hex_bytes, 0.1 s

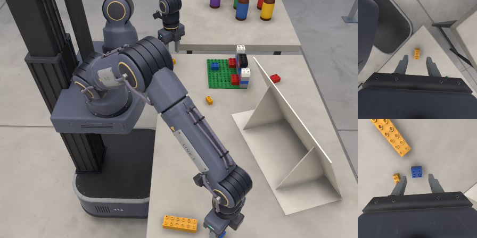R 110 793 319, 0 100 0, 65 0 76, 56. L -33 793 1107, 1 100 0, 76 0 65, 46. Base. Camera 851, 0 75 67, 100 0 0

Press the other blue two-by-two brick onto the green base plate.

8008008008008008007CD8008008008008008009D6800800800
